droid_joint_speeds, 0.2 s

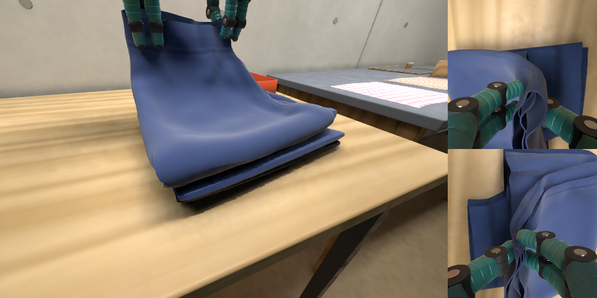R joints 115 57 -73 85 -73 104 42, 518 -160 170, -19 -4 -98, -95 -23 20, 0, tips 0 -11 146, 12 3 146, -12 5 147. L joints 121 33 -74 76 109 -98 -108, 485 -28 159, -19 0 -98, 98 2 -19, 0, tips 0 11 146, 12 -5 147, -12 -5 147. Torso joints 401. Base. Head -20 32. Camera 182 -31 150, 80 -29 -53, -34 -94 0

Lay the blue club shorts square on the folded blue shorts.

[0.04, -0.26, -0.29, -0.49, 0.09, -0.02, -0.28, 1.00, 0.000, 0.000, 0.000, 0.000, 0.000, 0.000, 0.000, 0.000, 0.000, -0.13, -0.12, -0.04, -0.40, 0.03, -0.06, -0.32, 1.00, 0.000, 0.000, 0.000, 0.000, 0.000, 0.000, 0.000, 0.000, 0.000, -0.001, 0.000, 0.000, 0.00, 0.00, 0.00]
